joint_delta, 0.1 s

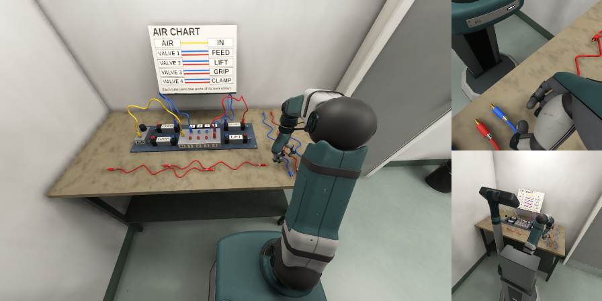R joints 11 25 99 77 -110, 452 -116 917, -20 -54 -82, -32 83 -46, 13, tips 17 27 106, 17 67 108, 6 44 75. Torso joints 524. Base. Head 0 49. Camera 19 172 1473, 66 0 -75, -1 -100 0

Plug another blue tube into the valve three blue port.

R574597396638427501t500500500i500500500m500500500 E500500
